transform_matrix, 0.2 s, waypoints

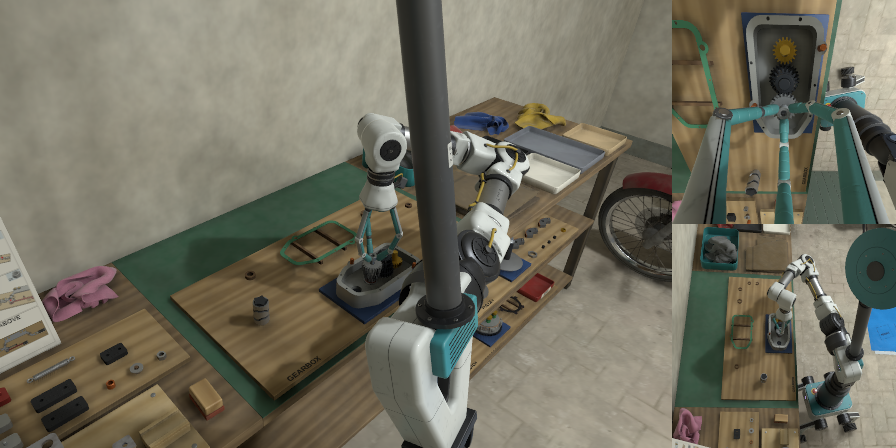R 332 -301 119, 0 2 -100, -75 66 1, 15, tips 0 -15 199, 13 6 199, -11 6 199. Base. Camera -107 584 872, 43 -70 -56, -84 -54 3
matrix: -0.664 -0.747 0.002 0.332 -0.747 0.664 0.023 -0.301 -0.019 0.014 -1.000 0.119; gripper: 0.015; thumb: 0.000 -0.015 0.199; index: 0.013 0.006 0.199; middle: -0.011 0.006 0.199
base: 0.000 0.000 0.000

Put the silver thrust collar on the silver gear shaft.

matrix: -0.661 -0.750 -0.008 0.332 -0.750 0.661 0.029 -0.301 -0.017 0.026 -1.000 0.116; gripper: 0.001; thumb: 0.000 -0.003 0.196; index: -0.004 -0.002 0.192; middle: 0.006 -0.003 0.192
